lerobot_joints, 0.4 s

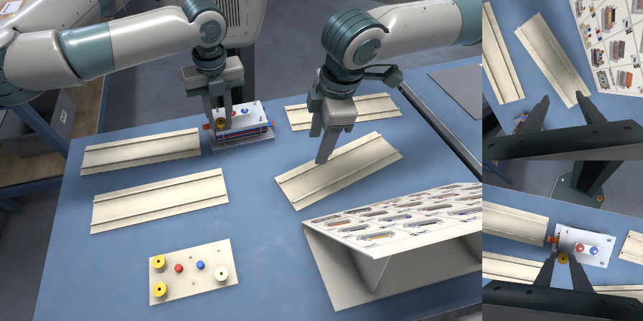R joints 92 13 -88 126 -87 91 97, 396 16 115, 0 0 -100, -28 96 0, 34. L joints 92 52 -86 124 -86 94 -17, 497 251 129, 0 0 -100, 100 2 0, 68. Torso joints 658. Base. Camera 861 98 603, -57 -4 -82, 0 100 -5
{"right_j1.pos": 92.2, "right_j2.pos": 13.3, "right_j3.pos": -88.3, "right_j4.pos": 126.4, "right_j5.pos": -86.9, "right_j6.pos": 90.7, "right_j7.pos": 97.0, "right_grip.pos": 27, "left_j1.pos": 91.8, "left_j2.pos": 52.3, "left_j3.pos": -85.9, "left_j4.pos": 124.1, "left_j5.pos": -86.2, "left_j6.pos": 94.0, "left_j7.pos": -17.1, "left_grip.pos": 53, "t1.pos": 657.7, "forward.pos": 0.0, "left.pos": 0.0, "turn_left.pos": 0.0}

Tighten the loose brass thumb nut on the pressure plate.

{"right_j1.pos": 91.7, "right_j2.pos": 13.4, "right_j3.pos": -87.5, "right_j4.pos": 126.6, "right_j5.pos": -87.2, "right_j6.pos": 91.4, "right_j7.pos": 37.3, "right_grip.pos": 27, "left_j1.pos": 92.0, "left_j2.pos": 52.3, "left_j3.pos": -85.8, "left_j4.pos": 124.0, "left_j5.pos": -86.0, "left_j6.pos": 94.1, "left_j7.pos": -17.1, "left_grip.pos": 53, "t1.pos": 656.1, "forward.pos": 0.1, "left.pos": 0.0, "turn_left.pos": 0.0}
